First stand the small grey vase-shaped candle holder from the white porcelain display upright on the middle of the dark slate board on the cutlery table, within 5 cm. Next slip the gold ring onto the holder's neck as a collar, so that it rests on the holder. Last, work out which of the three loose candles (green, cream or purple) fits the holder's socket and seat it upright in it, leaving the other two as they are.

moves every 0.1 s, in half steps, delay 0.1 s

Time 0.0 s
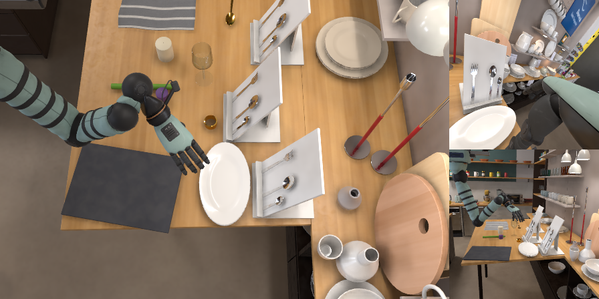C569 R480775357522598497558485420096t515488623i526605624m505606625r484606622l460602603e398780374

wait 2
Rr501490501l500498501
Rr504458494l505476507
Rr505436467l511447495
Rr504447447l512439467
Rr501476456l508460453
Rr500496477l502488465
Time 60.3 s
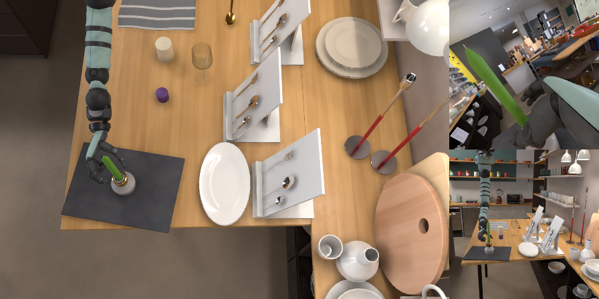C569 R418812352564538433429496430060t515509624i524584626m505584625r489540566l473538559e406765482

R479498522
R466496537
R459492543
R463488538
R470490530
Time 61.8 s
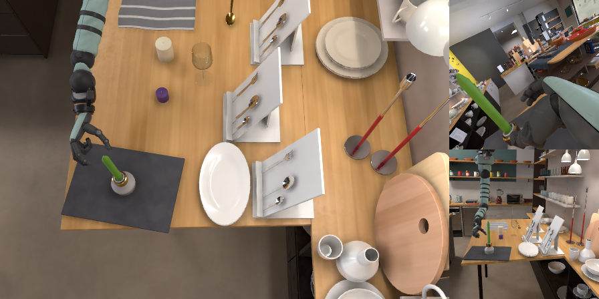C569 R405808365564538433429496430060t515509624i524584626m505584625r489540566l473538559e402771498

hold
hold
hold
hold
hold
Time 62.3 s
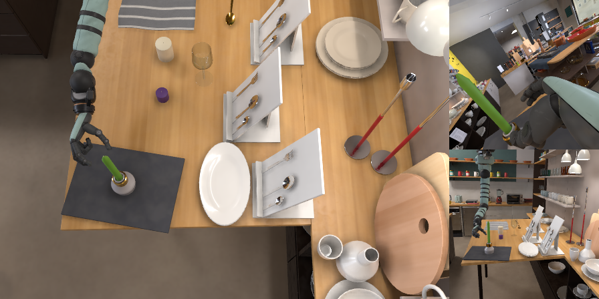C569 R405808365564538433429496430060t515509624i524584626m505584625r489540566l473538559e402771498

done
